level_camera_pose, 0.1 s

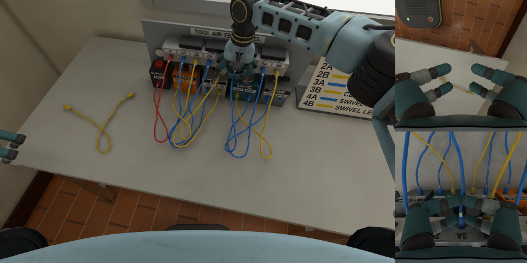R 119 456 475, 1 100 3, -98 0 21, 0, tips 19 -6 108, 19 7 107, -19 12 108, -19 -12 107. L -451 425 181, 0 100 0, -100 0 0, 28, tips 19 22 109, 19 -22 109, -19 -22 109, -19 22 109. Base. Head 0 60. Camera 615, 0 86 50, 100 0 0
R530614369501600503402500521000t500500500i500500500m500500500r500500500 L387606295500600500400500500028t500500500i500500500m500500500r500500500 B500500500 E500500

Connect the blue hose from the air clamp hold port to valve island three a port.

R530614370501600503402500521000t500509493i500487490m500488490r500512490 L387606295500600500400500500029i500501500
